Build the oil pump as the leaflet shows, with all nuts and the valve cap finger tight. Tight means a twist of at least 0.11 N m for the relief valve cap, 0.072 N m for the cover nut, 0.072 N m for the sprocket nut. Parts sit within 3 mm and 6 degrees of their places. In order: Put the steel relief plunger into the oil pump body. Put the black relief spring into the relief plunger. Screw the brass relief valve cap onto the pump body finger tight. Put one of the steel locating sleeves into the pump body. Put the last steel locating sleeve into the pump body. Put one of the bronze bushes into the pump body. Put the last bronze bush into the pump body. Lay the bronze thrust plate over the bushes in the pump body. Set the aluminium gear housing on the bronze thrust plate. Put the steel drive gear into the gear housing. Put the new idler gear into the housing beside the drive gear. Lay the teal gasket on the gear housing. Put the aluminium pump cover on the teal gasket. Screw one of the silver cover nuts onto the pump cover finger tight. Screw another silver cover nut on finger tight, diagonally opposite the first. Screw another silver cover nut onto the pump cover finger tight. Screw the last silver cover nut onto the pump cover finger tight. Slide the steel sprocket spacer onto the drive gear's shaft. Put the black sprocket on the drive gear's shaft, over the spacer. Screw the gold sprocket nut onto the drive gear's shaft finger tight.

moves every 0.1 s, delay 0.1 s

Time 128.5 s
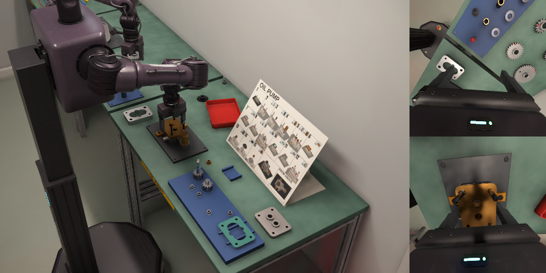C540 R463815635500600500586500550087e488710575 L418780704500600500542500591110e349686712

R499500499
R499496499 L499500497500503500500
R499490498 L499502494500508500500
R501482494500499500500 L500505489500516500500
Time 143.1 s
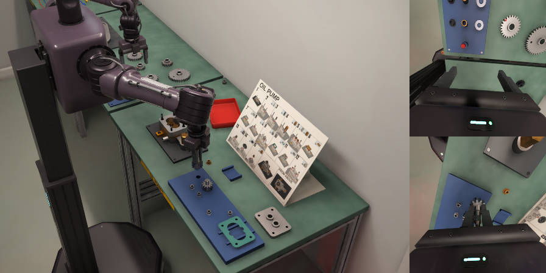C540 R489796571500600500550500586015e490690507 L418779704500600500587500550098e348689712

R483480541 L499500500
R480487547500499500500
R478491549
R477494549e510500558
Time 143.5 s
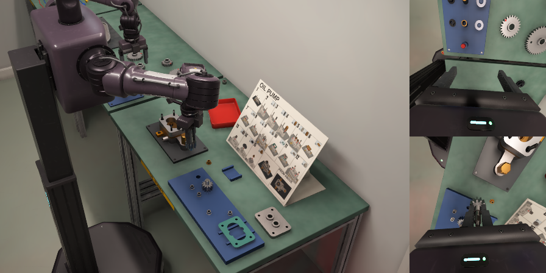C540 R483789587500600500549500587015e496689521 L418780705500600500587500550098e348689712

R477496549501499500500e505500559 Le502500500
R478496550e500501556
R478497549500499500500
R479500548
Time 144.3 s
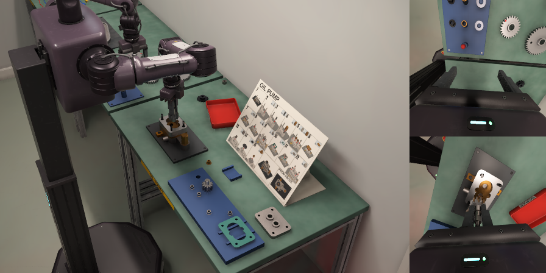C540 R464791633500600500547500588015e491695573 L418780705500600500587500550098e348689712

R493515514
R497511505
R499506500
R500502499
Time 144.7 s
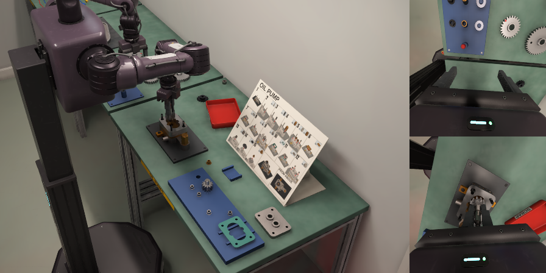C540 R461797639500600500547500588015e489699578 L418780705500600500587500550098e348689712

hold
hold
hold
hold
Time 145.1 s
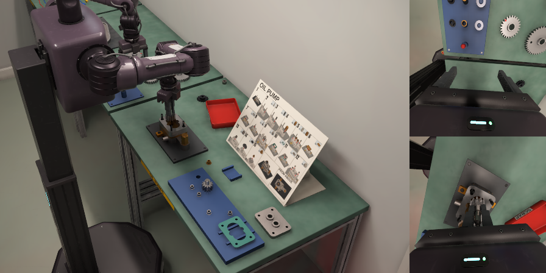C540 R461798640500600500547500588015e489699578 L418780705500600500587500550098e348689712

hold
R500498497
hold
hold
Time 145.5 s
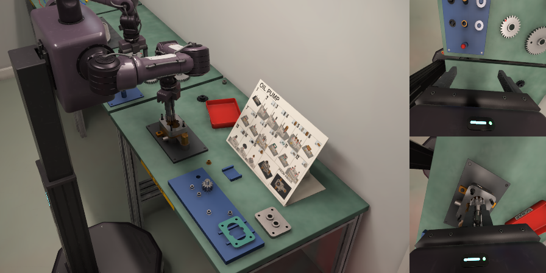C540 R461798639500600500547500588015e489699577 L418780705500600500587500550098e348689712

R500499498
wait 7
R500499498500499500500
R501500498500498500500
R501502498e499499502
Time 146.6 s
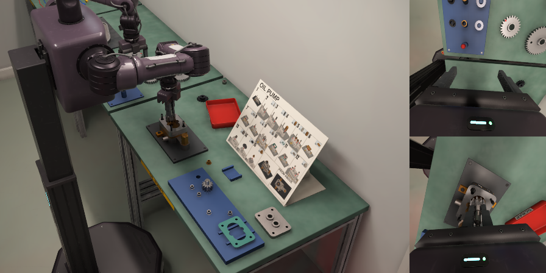C540 R461798639500600500546500589015e489699577 L418780705500600500587500550098e348689712

R500503498e499499502
R499504499
R499504499
R499504499
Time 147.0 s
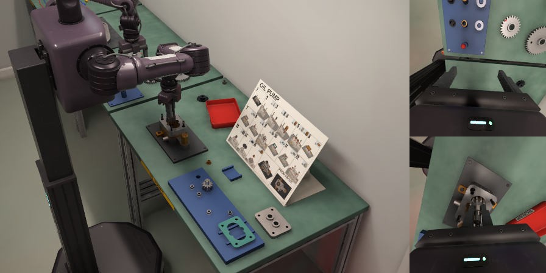C540 R461801639500600500545500589015e488700578 L418780705500600500587500550098e348689712

R499504498
R500504498
R500504498
R499504499
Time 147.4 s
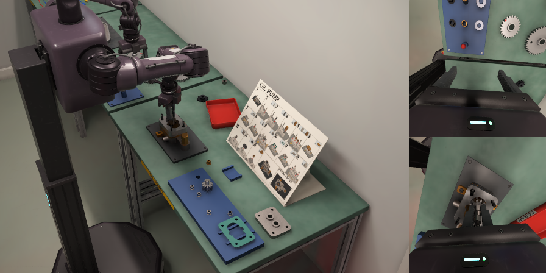C540 R461803639500600500545500589015e488701578 L418780705500600500587500550098e348689712

R499504499500500499500
R500504498
R500504498
R500503498
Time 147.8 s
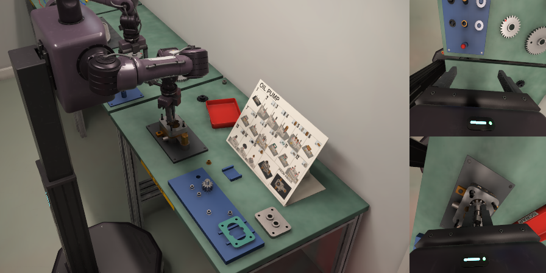C540 R461806639500600500545500589015e488702579 L418780705500600500587500550098e348689712

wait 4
R500500498500500500510
R500500498500500500509
hold
hold
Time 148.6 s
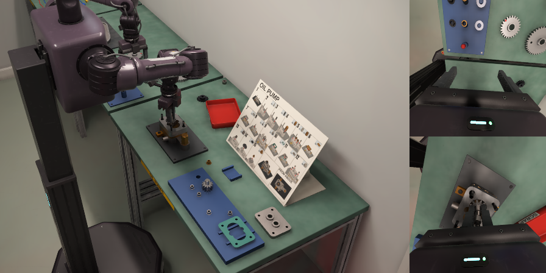C540 R461806639500600500545500589025e488703578 L418780705500600500587500550098e348689712

hold
R499499499
R499495499
R499490499
R499481499
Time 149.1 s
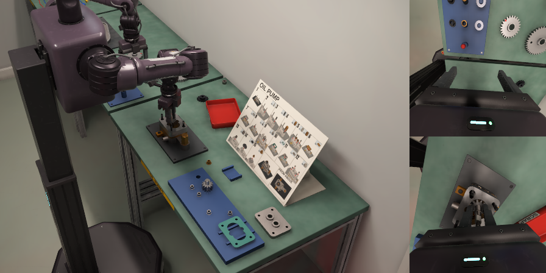C540 R461806639500600500545500589024e488702578 L418780705500600500587500550098e348689712

R499470499
R501464495
R502462490e507476490
R507469482e507470486
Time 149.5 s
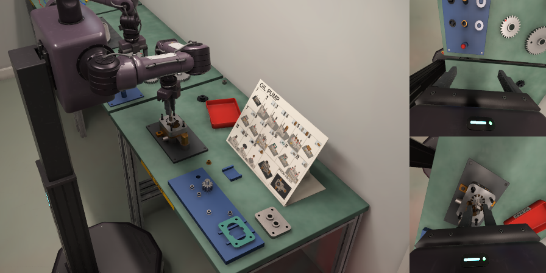C540 R462792638500600500545500589024e491693575 L418780705500600500587500550098e348690712

R512481471500501500500e510474477
R516493462500502500500
R519502455500502501500
R521507452500502500503
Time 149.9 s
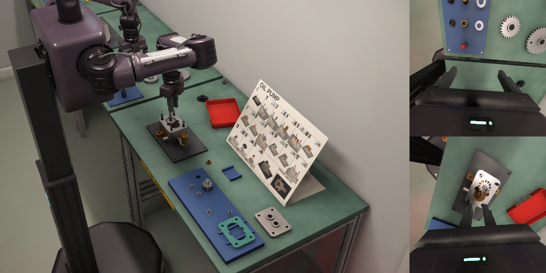C540 R466785627501600500547499588024e495686565 L418780705500600500587500550098e348689712

R521509451500502500500
R520510451500502500504e504500454
R520510452500502500500
R520509451499502500500
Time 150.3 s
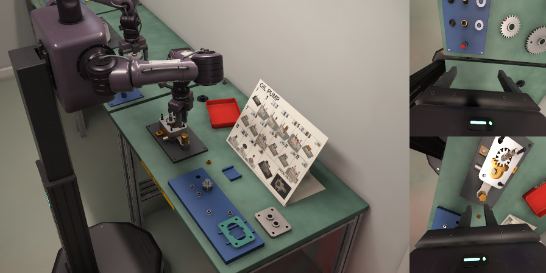C540 R477789603500600501550499587028e498687538 L418780705500600500587500550098e348690712

R521509450499502500500
R522510451500503500500e490501451
R521510452
R521510452500502500500e482510451
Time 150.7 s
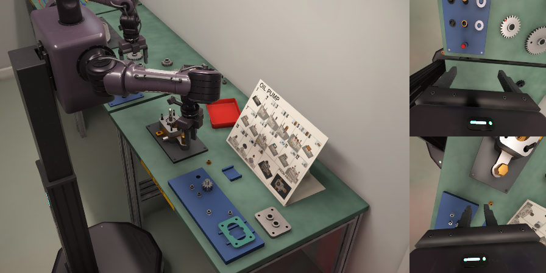C540 R487794582500600500553500585028e494688515 L418780705500600500587500550098e348690712

R521510451500502500500
R520511453500502500500
R518512458500502499500e479509468 Le503500502
R514513466500502499500
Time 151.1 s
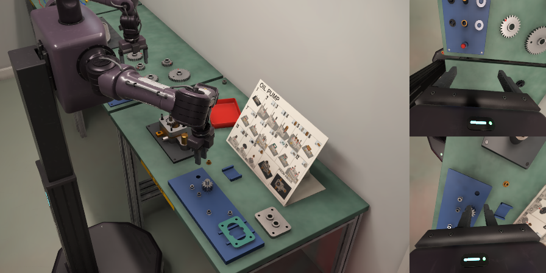C540 R495798563500600501555500584028e486691500 L418780704500600500587500550098e348689712

R510513476
R506511486
R502509494
R499505498
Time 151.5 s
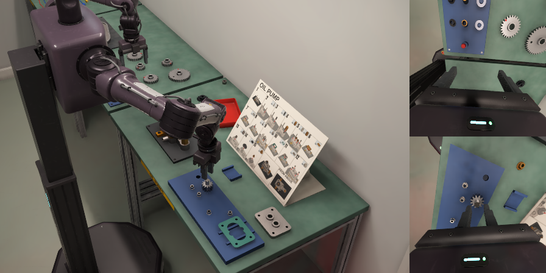C540 R500804552500600501556499583028e480694492 L418780704500600500587500550098e348689712

R499501500
hold
hold
hold
hold
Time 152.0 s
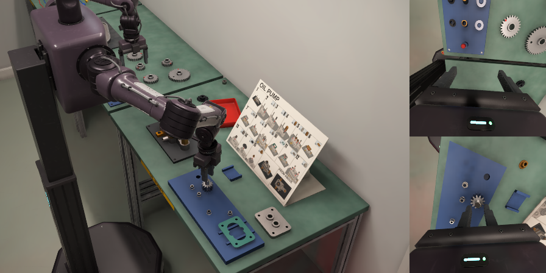C540 R500805552500600501556499583028e481694493 L418780704500600500587500550098e348689712

hold
R499500501
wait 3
R499502499499500500500
R499506500
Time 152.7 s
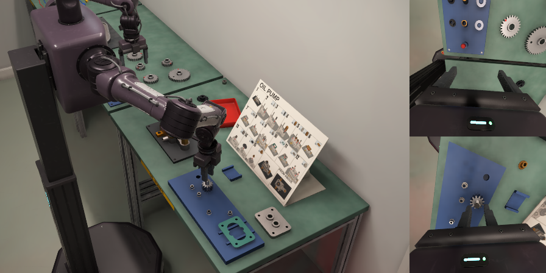C540 R500805552500600500556499583028e481694493 L418780704500600500587500550098e348689712

R498512500
R498516500
R499513500
R499509499
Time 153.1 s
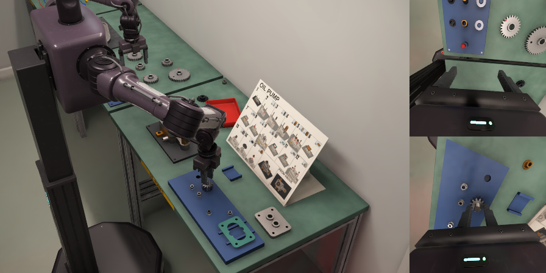C540 R500810552500600500556500583028e483696496 L418780705500600500587500550098e348689712

R500504499
hold
hold
R499499500500500500472
hold
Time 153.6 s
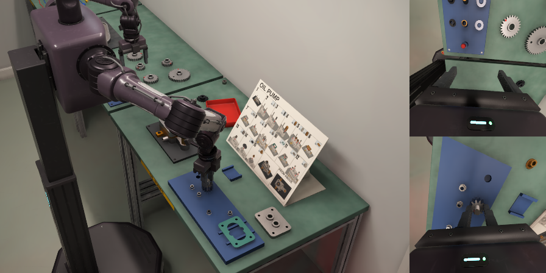C540 R500813552500600500556500583028e483697497 L418780704500600500587500550098e348689712

hold
hold
hold
hold
hold
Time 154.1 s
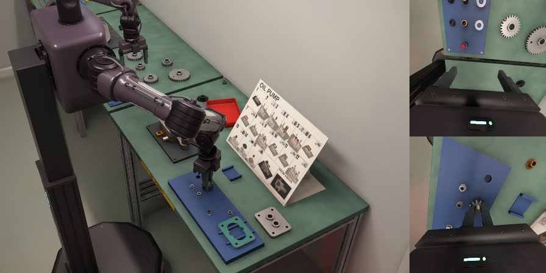C540 R500813552500600499556500583015e484697497 L418780704500600500587500550098e348689712

hold
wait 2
R499493499
R499485500
R499474501
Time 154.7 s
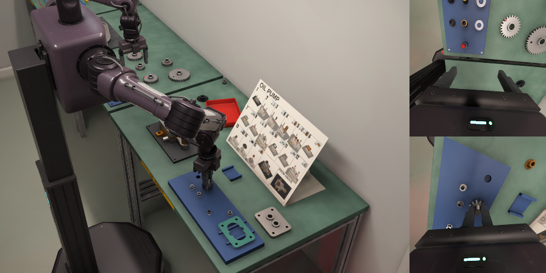C540 R500811552500600499556500583015e483696496 L418780704500600500587500550098e348689712

R497465504
R493462511
R489465521500498501500
R485473534500497501500e519491523
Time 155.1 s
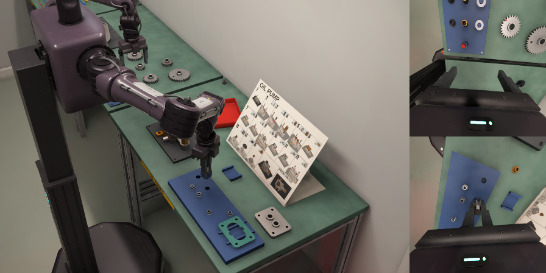C540 R497795558500600500555500583015e481692494 L418779704500600500587500550098e348689712

R482482543500497500500e526492536
R479489548500496500500e527494545
R477493550500495500500e525498549
R477495550500495500500e522502554
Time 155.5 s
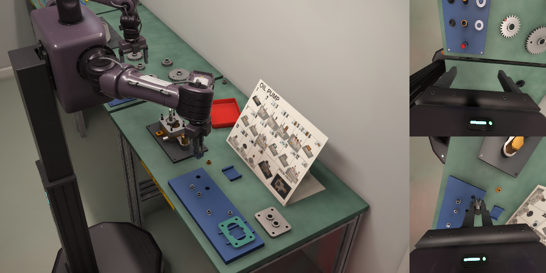C540 R490790576500600499551501586015e490690506 L418780705500600500587500550098e348689712

R476496549500496500500e517503554
R477497550501496500500e513503557
R478498550501496500500e508502557
R478498550500496500500e502502557
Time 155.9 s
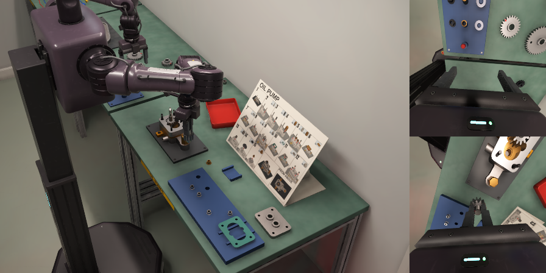C540 R479789601500600499545501589015e498691537 L418780705500600500587500550098e348689712

R477498549500496500500e498503557
R478498548501496500500
R480501545501496500500
R484507536501496500500
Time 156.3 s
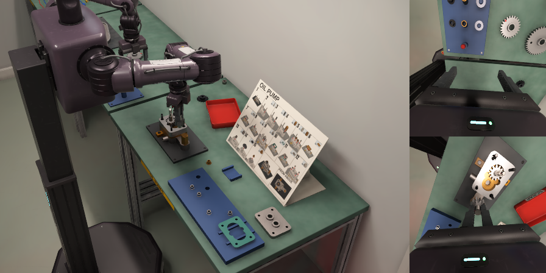C540 R471789621500600499540501592015e497692555 L418780705500600500587500550098e348690712

R488514525
R493517513
R497517504
R500513500500499500500
